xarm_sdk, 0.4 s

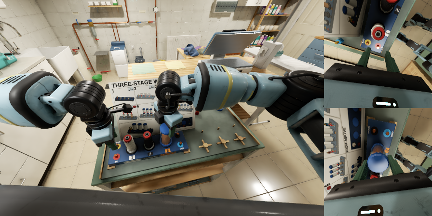R 411 -1 1013, 0 0 -100, -81 -59 0, 55. L 343 197 1015, 0 0 -100, -93 -37 0, 42. Base. Head 3 45. Camera 151 4 1394, 71 4 -71, 5 -100 0
right.set_servo_cartesian([410.9, -1.0, 1012.6, -180.0, -0.1, -53.7])
right.set_gripper_position(425)
left.set_servo_cartesian([343.4, 197.4, 1014.8, -179.9, -0.1, -68.5])
left.set_gripper_position(323)
base.move(0.0, 0.0, 0.0)
head.move(3.0, 44.9)

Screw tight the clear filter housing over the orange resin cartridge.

right.set_servo_cartesian([409.7, -1.2, 1012.5, -180.0, -0.1, -62.7])
right.set_gripper_position(518)
left.set_servo_cartesian([342.8, 197.6, 1014.7, -179.9, -0.1, -68.5])
base.move(0.1, -0.1, 0.0)
